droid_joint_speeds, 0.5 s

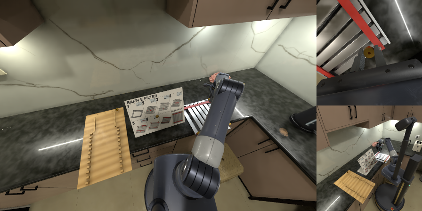R joints 28 72 37 0 71 -114, 632 -298 98, -1 0 -100, 100 -6 -1, 25. Torso joints 575. Base. Head 0 52. Camera 17 152 787, 62 0 -78, 0 -100 0

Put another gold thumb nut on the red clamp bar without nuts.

[-0.02, 0.24, -0.41, 0.00, 0.17, 0.02, 1.00, 0.000, 0.000, 0.000, 0.000, 0.00, 0.00]
